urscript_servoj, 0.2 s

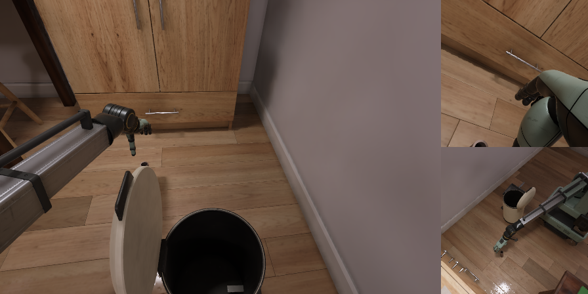R joints -71 78 185 185 6 -41 -10, 300 825 279, 0 0 -100, 21 98 0, 96, tips 15 -12 123, 21 106 124, 4 106 125, -13 107 122. Torso joints 138. Camera 473 155 900, 16 70 -70, 99 -15 7
servoj([-1.2435, 1.3562, 0.185, 0.185, 0.1103, -0.7167, -0.1755])
rq_move(0)
set_thumb([0.015, -0.012, 0.123])
set_index([0.021, 0.106, 0.124])
set_middle([0.004, 0.106, 0.125])
set_ring([-0.013, 0.107, 0.122])
set_torso([0.138])

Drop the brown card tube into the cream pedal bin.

servoj([-1.2440, 1.3607, 0.185, 0.185, 0.1091, -0.7210, -0.1739])
set_torso([0.113])
